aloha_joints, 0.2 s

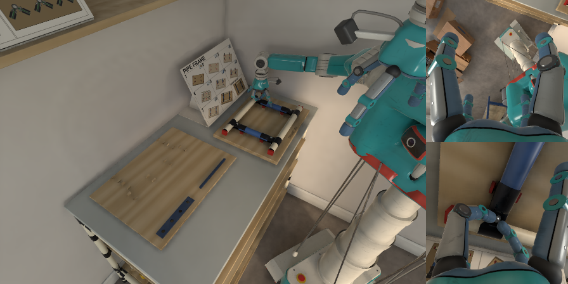R joints -36 52 42 74 64 -89 -55, 47 -747 848, -4 6 -100, 99 11 -3, 8, tips 0 -11 112, 91 0 113, 0 10 111, -89 0 114. L joints 132 19 -76 41 -57 115 -31, 417 -18 1390, 0 0 -100, 0 -100 0, 126, tips 0 73 123, 73 0 123, 0 -73 123, -73 0 123. Torso joints 523. Base. Camera 770 129 1616, -33 -64 -70, -89 45 0
[2.304, 0.323, -1.326, 0.721, -0.990, 2.002, -0.536, 1.00, 0.000, 0.073, 0.123, 0.073, 0.000, 0.123, 0.000, -0.073, 0.123, -0.073, 0.000, 0.123, -0.626, 0.912, 0.728, 1.290, 1.115, -1.547, -0.954, 0.06, 0.000, -0.011, 0.112, 0.091, 0.000, 0.113, 0.000, 0.010, 0.111, -0.089, 0.000, 0.114, 0.523, 0.000, 0.000, 0.000]

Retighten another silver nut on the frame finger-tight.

[2.304, 0.323, -1.326, 0.722, -0.990, 2.002, -0.535, 1.00, 0.000, 0.073, 0.123, 0.073, 0.000, 0.123, 0.000, -0.073, 0.123, -0.073, 0.000, 0.123, -0.629, 0.911, 0.730, 1.293, 1.116, -1.547, -0.953, 0.12, 0.000, -0.014, 0.112, 0.092, 0.000, 0.112, 0.000, 0.014, 0.111, -0.092, 0.000, 0.112, 0.523, 0.000, 0.000, 0.000]
